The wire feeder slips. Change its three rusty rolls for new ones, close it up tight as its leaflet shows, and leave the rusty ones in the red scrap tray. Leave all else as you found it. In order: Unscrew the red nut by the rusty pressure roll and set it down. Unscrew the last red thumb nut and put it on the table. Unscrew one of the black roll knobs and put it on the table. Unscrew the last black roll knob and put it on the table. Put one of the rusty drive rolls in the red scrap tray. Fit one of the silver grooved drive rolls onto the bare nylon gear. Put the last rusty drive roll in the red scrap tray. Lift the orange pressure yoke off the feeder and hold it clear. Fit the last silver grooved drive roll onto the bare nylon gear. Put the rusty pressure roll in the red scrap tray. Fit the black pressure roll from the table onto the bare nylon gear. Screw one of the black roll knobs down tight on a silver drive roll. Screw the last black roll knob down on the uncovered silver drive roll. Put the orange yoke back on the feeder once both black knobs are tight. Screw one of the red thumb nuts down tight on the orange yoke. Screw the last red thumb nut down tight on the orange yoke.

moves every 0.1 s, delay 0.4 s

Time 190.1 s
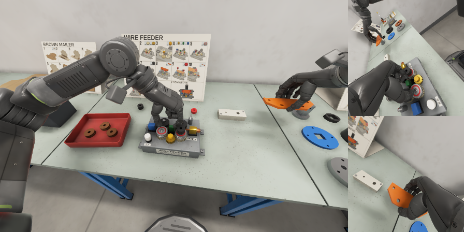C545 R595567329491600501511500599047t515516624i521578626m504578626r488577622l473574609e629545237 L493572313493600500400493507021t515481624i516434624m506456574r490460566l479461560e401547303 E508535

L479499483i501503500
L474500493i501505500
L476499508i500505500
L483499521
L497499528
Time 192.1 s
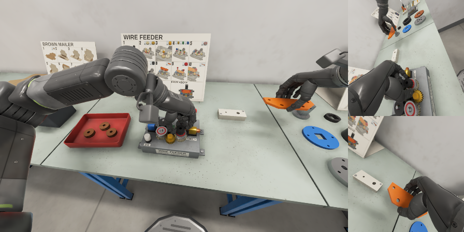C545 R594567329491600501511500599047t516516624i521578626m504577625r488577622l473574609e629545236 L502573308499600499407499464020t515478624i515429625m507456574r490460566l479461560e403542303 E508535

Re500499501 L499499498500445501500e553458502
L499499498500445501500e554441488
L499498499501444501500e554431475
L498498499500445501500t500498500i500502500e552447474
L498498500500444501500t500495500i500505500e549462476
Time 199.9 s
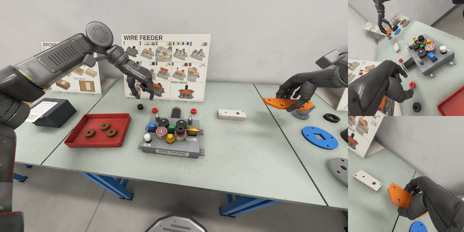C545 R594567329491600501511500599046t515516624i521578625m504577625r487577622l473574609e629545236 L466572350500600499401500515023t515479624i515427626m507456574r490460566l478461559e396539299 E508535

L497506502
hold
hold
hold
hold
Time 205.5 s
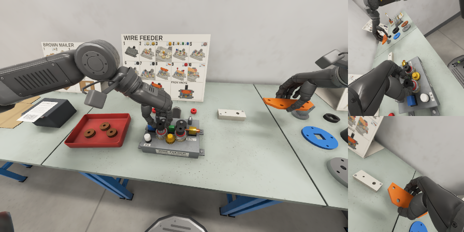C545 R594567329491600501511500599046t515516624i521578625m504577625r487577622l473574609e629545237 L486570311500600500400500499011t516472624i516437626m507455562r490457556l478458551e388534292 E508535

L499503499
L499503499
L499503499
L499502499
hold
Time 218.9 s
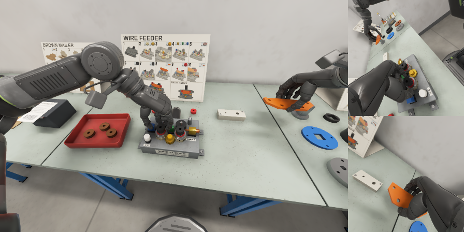C545 R594567329491600501511500599047t515516624i521578625m504577625r487577622l473574609e629545237 L485573311496600500400496507023t515479624i514425626m506457574r490460566l479461559e390541295 E508535

L500498498501448500500
L500499499500448499500
L500499500500447500500e533470516
L500499499500445500500
L500498499501445501500
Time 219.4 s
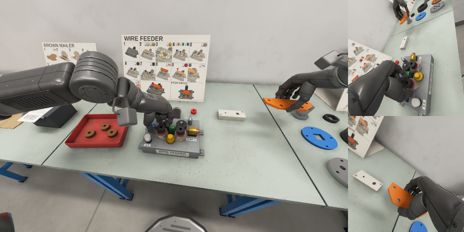C545 R595568329491600501511500599047t515516624i521578625m504577625r487577622l473574609e629545237 L486574311499600500419499442021t515478624i515428626m506457574r490460566l479461559e388536292 E508535

L500498498500444501500e556466515
L500499498500445501500e558452501
L499499499500445501500e558445488
L498499499500444501500t499496500i500507499e557447480
L498499499500444501500e554457478
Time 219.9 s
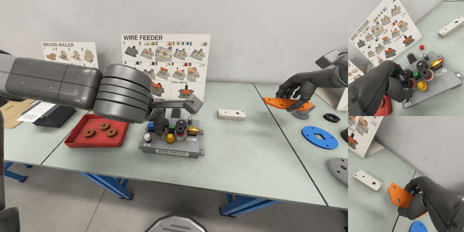C545 R594567329491600501511500599047t515516624i521578625m504577625r487577622l473574609e629545237 L486574311501600500499500400021t515478624i515428626m506457574r490460566l479461559e405522299 E508535

L499498499500455500500t500496500i500507500e541473484
L499498499500476500500t500496500i500500501
Lt500496500i500500499
Lt500496500i500500499
Lt500498500
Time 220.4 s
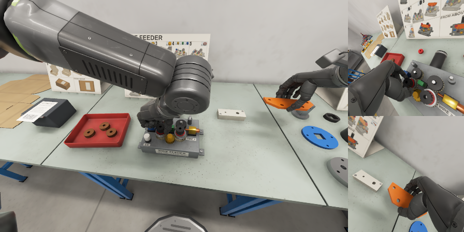C545 R594567329491600501511500599047t515516624i521578625m504577625r487577622l473574609e629544237 L486574311500600500581500442015t515475624i515432625m506457574r490460566l479461559e432498293 E508535

Lt500493498i501511498m500500499r500500499l500500499
Rt502521496r500496499 Lt501485495i502520495m500500497r500500497l500500497
L499499500500504500500t502479493i504526492l501500497
L499499499500523500500t502479493i504524492m500500497r500500497
L499499499500544499500m500500497r500500497l501499498
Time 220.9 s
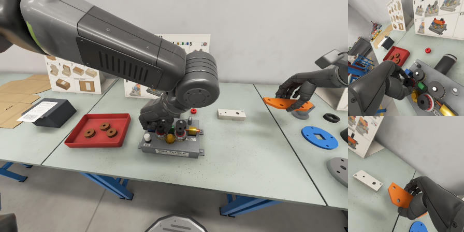C545 R594567329491600501511500599047t515516624i521578625m504577625r487577622l473574609e629545237 L486574311500600500588500452013t515471625i515431625m506456574r490460566l479461559e437496291 E508535

L499499499500555499500t502481493i502520493m500500497l501499498e457505495
L499499499500558499500t502483494i502518494m500500497r500500497l500500498
Rt499521496 L500499499500558500500t502481493i503520493m500500497r500500497l500500498
L500499499500556500500t501479493i504522492m500500497l500500498e442525494
L500499499501547499500m500500497r500499497l500499498
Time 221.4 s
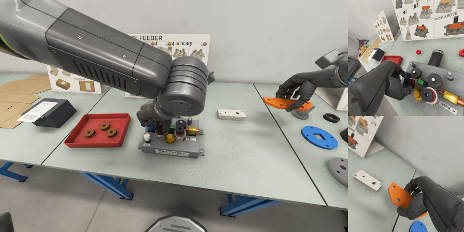C545 R594567329491600501511500599047t517516624i521578625m504577625r487576622l473574609e629545237 L486574311500600499562500422010t515470624i516435625m506456570r490460562l479460556e431496291 E508535

L500499499501537499500m500500497l500499498
L500498499500531500500m500499498
L500498499500530500500m500499498r499499499l500499499e474519493
L500499499500530499500
L500499499500530499500
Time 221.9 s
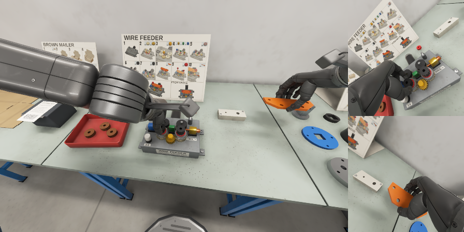C545 R595567329491600501511500599047t516516624i521578625m504577625r487576622l473574609e629545237 L486574311500600500475500403010t516470624i515435625m506456565r491459558l479460552e405506289 E508535

L500499499500530500500t500478492r500498499
L500498500500529500500
L500498499500522500500
L500498499500515499500
L501499499500511500500t496478492e498504501
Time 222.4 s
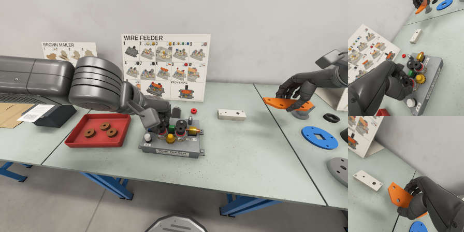C545 R595567329491600501511500599047t516516624i521578625m504577625r487576622l473574609e629545237 L486574311500600500430500429010t517470624i515436625m506455563r490458557l478458551e391516286 E508535

L501499499500511500500
L501498498500510500500t495479493
L500498499500510500500
L500499499500498500500
Rt498521496r501497499 Lt494478492
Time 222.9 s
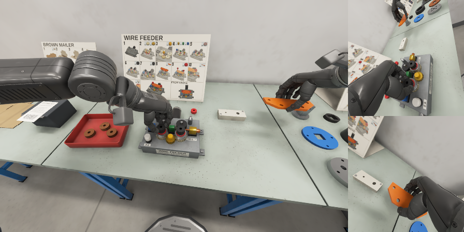C545 R595567329491600501511500599047t516516624i521578625m504577625r487576622l473574609e629545237 L486574311500600500411500454010t520470624i515436625m506455562r490457556l478458551e387523286 E508535

hold
hold
hold
Lt496485495i503515495
Lt499495499i501504499
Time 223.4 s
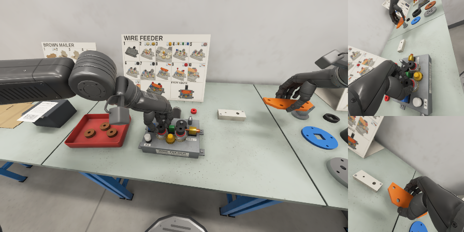C545 R595568329491600501511500599046t515516624i521578625m504577625r487576622l473574609e629545237 L486574311501600500410501457010t518470624i515436625m506455562r490457556l478458551e387524286 E508535

Lt500501500i500499500
Lt500501500i500498500
Lt499501500i500498500
Rt501521496r500497500 Lt499502500i500498500
Lt499505500i500496500m500501502r500501502l500501501
Lt497505500i500496500m500501506r500502504l500501503
Lt497503500m500500507r500503505l500501503
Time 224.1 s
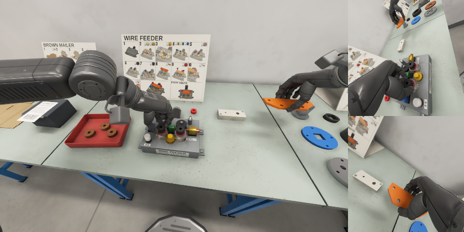C545 R594568329491600501511500599046t515516624i521577625m504577625r488577621l473574609e629545237 L486574311500600500410500457013t519473624i515434625m506455562r490457556l478458551e387524287 E508535

L499499499m500500506r500501506l501502506
Li500499500m500500506l500500503
Lm500500502r500499503l500500503
Lm500500502r500500502l500500502
Lm500500502r500500502l501501503
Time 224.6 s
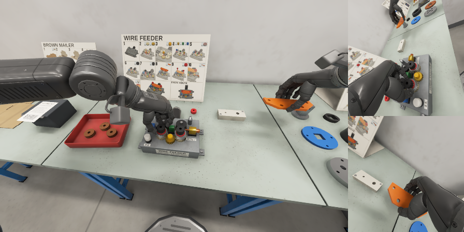C545 R594568329491600501511500599047t515516624i521578625m504577625r487577622l473574609e629545237 L486574311500600500410500457020t516478624i515430625m506456569r490459560l478460554e387524286 E508535

hold
Lr500501501
R495495499 L499493500500503500500
R488490498 L498483502500506500500t500501500i500498500
R473489497 L495479511500510500500
R458494496 L491480524500514500500
R448498496 L488487537500517500500
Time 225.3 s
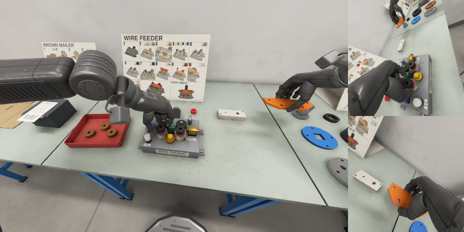C545 R594568329491600501511500599047t515516624i521578625m504577625r487577622l473574609e629545237 L486574311500600500410500457020t516478624i515429625m506457574r490459566l479461560e387524287 E508535

R444499496 L485493547500518500500e510510514
R444498496 L484499551500518500500
R444498495e482487530 L484500551500518500500
R444498494 L486507546500518500500
R445499494 L487516540501518500500
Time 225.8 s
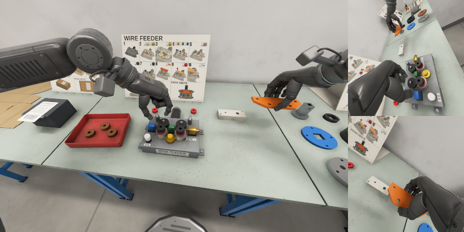C545 R579565328491600501511500599046t515516624i521578625m504577625r487577622l473574609e626543244 L484566321500600500403500476022t516479624i515427625m506456574r490460566l479461560e388526289 E508535

R444499494 L489529533501518500500
R444499495 L492539526501518500500e521521518
R444498495 L494539517501515500500e517519514
R446498495 L497531509501510500500e511516509
R445498494 L499519503501505500500e507511506
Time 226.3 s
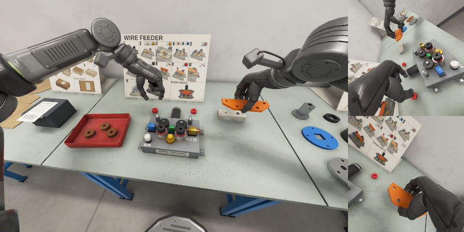C545 R552565327491600501511500599046t515516624i521578625m504577625r487577622l473574609e617537259 L477569345500600499400500507022t516479624i515427625m506456574r490460566l479461560e397533298 E508535

R444499494t502521496 Le504503503
R445499495
R446499495
R448500495
R452500496
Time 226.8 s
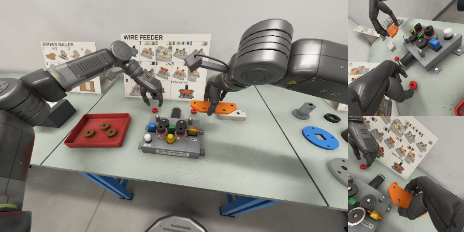C545 R523565325491600501511500599046t515516624i521578625m504577625r487577622l473574609e600531276 L475585353500600500404501528022t516479624i515427625m506456574r490460566l479461560e404541304 E508535

R465505496
R483510497
R497511498
hold
R502500499
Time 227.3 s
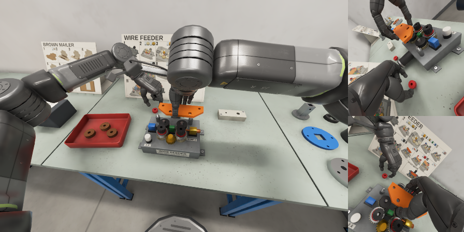C545 R496566324491600501511500599047t516516624i521578625m504577625r487577622l473574609e576527287 L475586353500600500404500528022t516479624i515427625m506456574r490460566l479461560e405541304 E508535

hold
hold
hold
Rt499521496
hold
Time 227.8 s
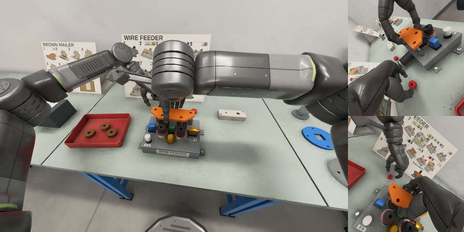C545 R492570324491600501511500599047t516516624i521578625m504577625r487577622l473574609e572529289 L475586353500600500404500528022t516479624i515427625m506456574r490460566l479461560e405541304 E508535

hold
hold
hold
R502499499
R503499499 L502498498
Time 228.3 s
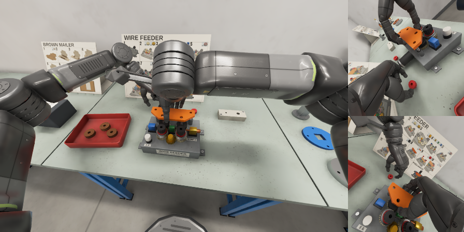C545 R492570324491600501511500599047t515516624i521578625m504577625r487577622l473574609e573529289 L475586353500600500404500528022t516479624i515427625m506456574r490460566l479461560e405541304 E508535

hold
L502498499
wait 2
L501507498
L501514498t500497500i500501500
L501517498t500495500i500504500
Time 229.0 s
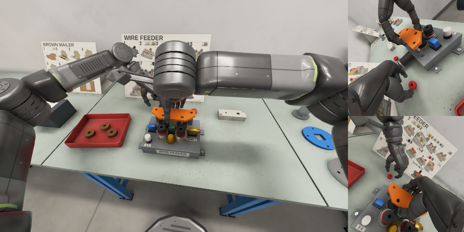C545 R492570324491600501511500599047t515516624i521578625m504577625r487577622l473574609e573529289 L475586353500600500404500528022t516479624i515427625m506456574r490460566l479461560e405541304 E508535

L501514499
L501508499t499496500
Lt499496500i499503500
Li500503500
L501499498t500496500i500504500
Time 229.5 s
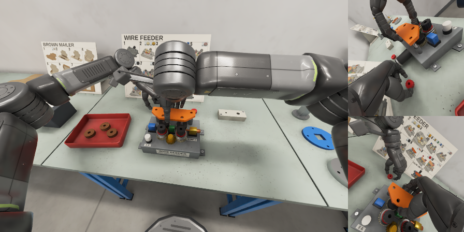C545 R492570324491600501511500599047t515516624i521578625m504577625r487577622l473574609e573529289 L475591353500600500404500528018t516476624i515429625m506456574r490460566l479461560e405544304 E508535

Lt500498500i500501500
Lt501495499i501504499l500500499
Lt501490497i501509498m500500497r500500497l500500498
Lt502486496i502513497l501500497
Lm500500497r500500497
